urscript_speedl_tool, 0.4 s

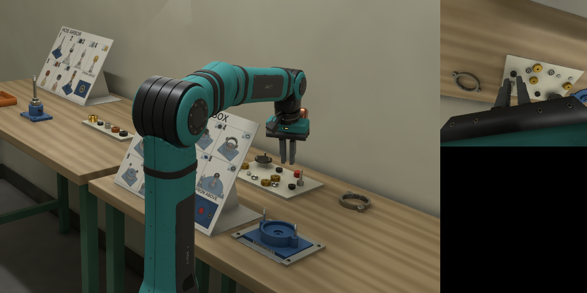R 219 582 1574, 11 99 12, -93 6 37, 13. Base. Camera 696, 2 33 94, 100 -5 0

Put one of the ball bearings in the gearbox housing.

speedl(in_tool([-0.028, 0.062, 0.021, -0.03, -0.09, -0.06]), a=5)
rq_move(171)
set_base([0.000, 0.000, 0.000])
